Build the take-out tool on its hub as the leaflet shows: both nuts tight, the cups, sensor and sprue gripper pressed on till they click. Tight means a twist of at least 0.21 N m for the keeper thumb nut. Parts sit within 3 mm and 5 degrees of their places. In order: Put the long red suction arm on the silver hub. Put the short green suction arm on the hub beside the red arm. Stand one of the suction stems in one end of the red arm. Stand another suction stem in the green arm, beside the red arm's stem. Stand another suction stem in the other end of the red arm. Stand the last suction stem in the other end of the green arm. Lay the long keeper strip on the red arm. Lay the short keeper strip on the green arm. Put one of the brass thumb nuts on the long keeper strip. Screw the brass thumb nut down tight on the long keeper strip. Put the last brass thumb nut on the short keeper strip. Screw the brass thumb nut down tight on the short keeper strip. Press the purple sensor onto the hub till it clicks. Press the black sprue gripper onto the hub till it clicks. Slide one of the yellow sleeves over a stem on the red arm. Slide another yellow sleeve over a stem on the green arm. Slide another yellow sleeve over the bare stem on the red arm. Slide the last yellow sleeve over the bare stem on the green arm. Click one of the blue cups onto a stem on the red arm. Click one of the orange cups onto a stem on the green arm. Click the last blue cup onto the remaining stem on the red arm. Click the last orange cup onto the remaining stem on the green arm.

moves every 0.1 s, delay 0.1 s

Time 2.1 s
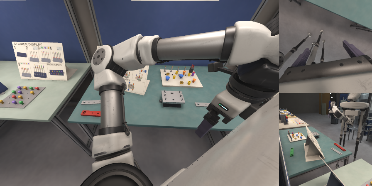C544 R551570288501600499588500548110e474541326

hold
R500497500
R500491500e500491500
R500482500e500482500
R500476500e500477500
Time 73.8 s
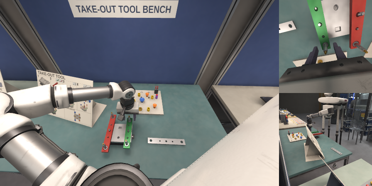C544 R483635335500600500400500504051e412551285

hold
R500491500e498500497
R500476500e498498494
R507467497500509500500e497504497
R519465492500524500500e501504505
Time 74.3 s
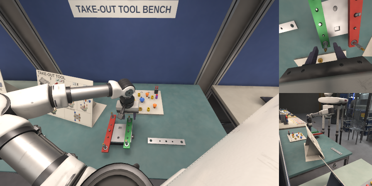C544 R483631335500600500400500504051e411550283

R531473487500534500500e508502516
R541488482499537500500e515501527
R546502480499536500500
R547510480500533500500
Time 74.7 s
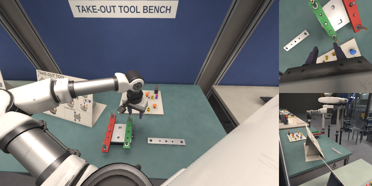C544 R495620329500600500411500546051e414551289

R546515480500530500500
R545518480500528499500
R544520480499528499500
R543522481499529500500
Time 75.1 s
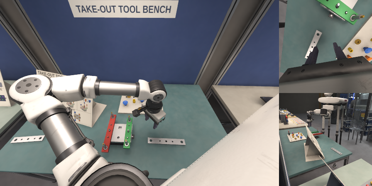C544 R516625320500600500442500581051e427554306

R541523482500531500500
R538523484500532499500
R530521487500528499500
R519517491500521499500
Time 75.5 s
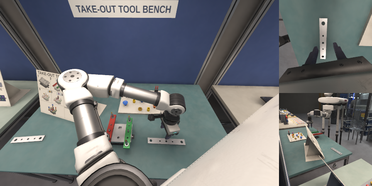C544 R533636312500600500485500599051e445560322

R510511495500512499500
R504505498
R501501500500501500500
hold
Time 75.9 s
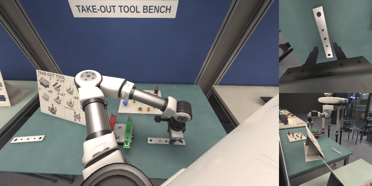C544 R539641309500600500506500600051e451563326

hold
R498511500
R495522501
R494528501
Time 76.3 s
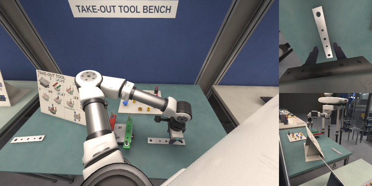C544 R539643310500600500506500600051e452564326

R495528501500499500500
R497523500
R499515500
R500507499
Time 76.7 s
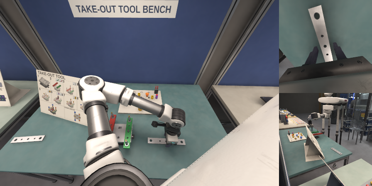C544 R537654310500600500505500600051e451570327

R500502500
hold
R500500500
R500500500500500500460
R500500500500500500460
R500500500500500500460
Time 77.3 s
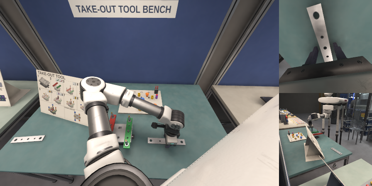C544 R537656310500600500505500600051e451571327

hold
R500500500500500500460
R500500500500500500466
R499497500
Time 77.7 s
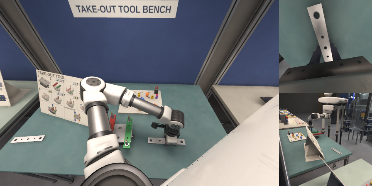C544 R537656310500600500505500600032e451571327

R497484501500497500500
R493469503500492500500
R485459506500484500500
R476456509500478500500e467478477
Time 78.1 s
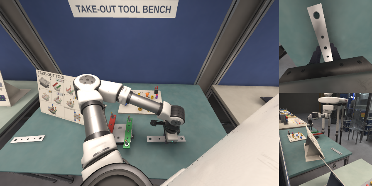C544 R534647311500600500496500600031e448567325

R469459511500476500500
R464463512500477500500
R460467512500478500500
R456471511500478501500
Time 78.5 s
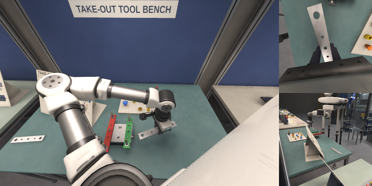C544 R520629316501600500462500593031e432558313

R454475510500478501500
R453478509500478501500
R451480507500478500500
R450483505500478500500
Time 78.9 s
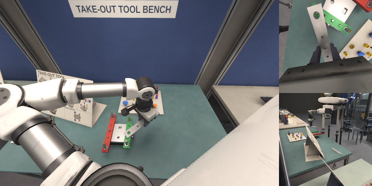C544 R500619320500600500434500575031e416552293

R449487502500478500500
R448491500499477501500
R447496498499474501500
R448502497500472501500e488504450
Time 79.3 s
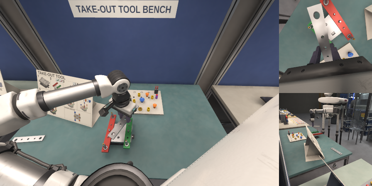C544 R477613321500600500412501548031e405551269

R453511495500470500500
R461519494500471500500
R476522496500481501500
R490520498500493501500
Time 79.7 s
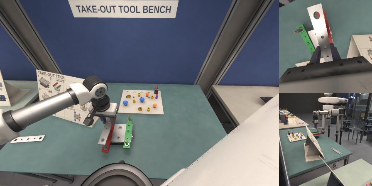C544 R458619319501600500400501507031e401553250

R497511499
R499503500
hold
hold
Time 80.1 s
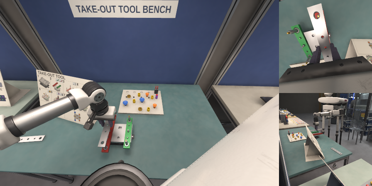C544 R456624319500600500400500504031e401555248

R500502500
R499505500
R499508501
R500509501501500500500
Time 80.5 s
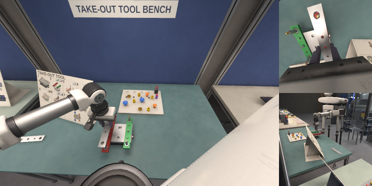C544 R456625319500600500400500504031e401556248

R500512500
R500514500
R500514500
R500514500
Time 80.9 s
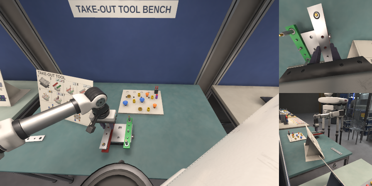C544 R456631320500600501400500504031e400558249

R500515499
R500514500
R500510500
R501506500
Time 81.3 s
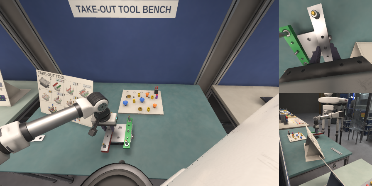C544 R456638319500600500400500504031e399561250

R501503500
hold
hold
R500500500500500500519
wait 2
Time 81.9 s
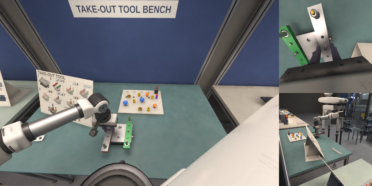C544 R456639319500600500400500504031e399562251

hold
hold
hold
R498492500500498500500
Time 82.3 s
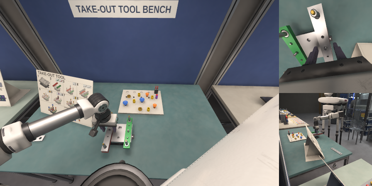C544 R456639319500600500400500504050e399562251

R494478500500495500500
R481473499500487500500
R463478498500477500500
R450487498500473500500
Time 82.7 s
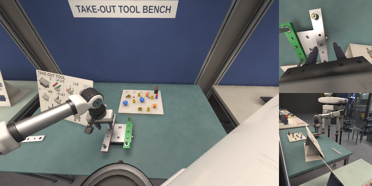C544 R450630319500600500401500490050e400558246

R445493498500475500500e502502468
R445497498500478500500e502504474
R445500498500480500500
R445502498500481501500
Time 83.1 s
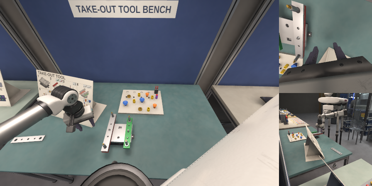C544 R426627318500600500411501455050e401558232

R445503498500482501500
R445503498500483501500
R445504498500484501500
R445505498500484500500
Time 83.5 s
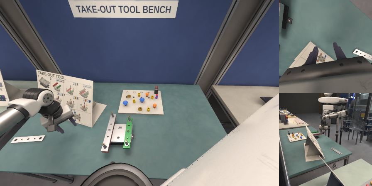C544 R402629318500600500426500433050e402559227

R445506498500484500500
R446507497500484501500
R446507498500484501500
R445507498500483501500
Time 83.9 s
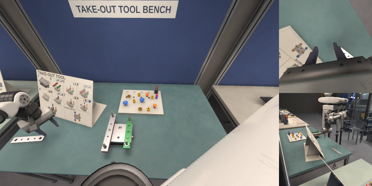C544 R378631317500600500445500417050e401561228

R445508498500483501500
R446509499500482501500
R446509499500480501500
R447510499501478501500
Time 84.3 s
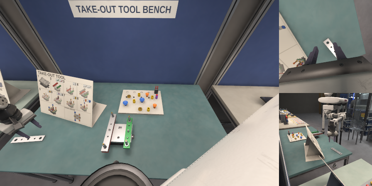C544 R354635316501600500470500405050e399566236

R450511499501476501500
R459511499500478501500
R471510500500484501500
R484507501500492502500
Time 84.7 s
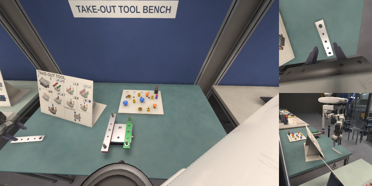C544 R335640315501600500502500400050e398572248

R494503501500497501500
hold
hold
hold
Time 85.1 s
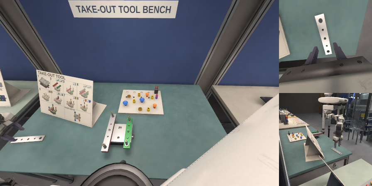C544 R332641315500600500507500400050e398574252

R500500501
R501506501
R504517501
R505527501499500501500
R505531501
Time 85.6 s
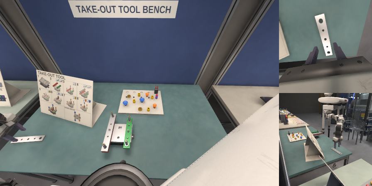C544 R333644315500600500507500400050e398575252

R504527500500500500500
R503521500
R501512500
hold
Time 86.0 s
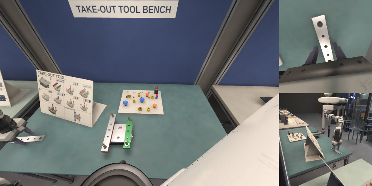C544 R335656315499600500507500400050e398580252

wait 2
R500500500500500500460
R500500500500500500460
R500500500500500500460
hold
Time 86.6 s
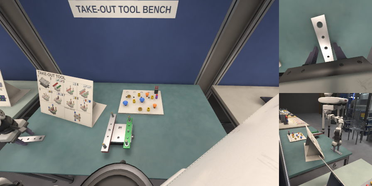C544 R335657315499600500507500400050e398581252

R500500500500500500460
R500500500500500500467
hold
hold
R506494500
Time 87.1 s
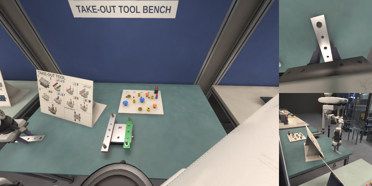C544 R335657315499600500507500400031e398581252

R517483501
R529473501
R539468501
R545468501e502479472
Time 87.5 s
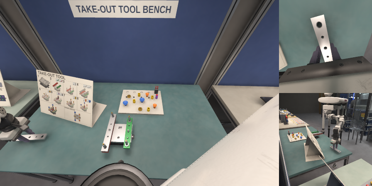C544 R342651316499600500507500400031e398576245

R547470502e504480475
R548472502
R549472502
R549472502
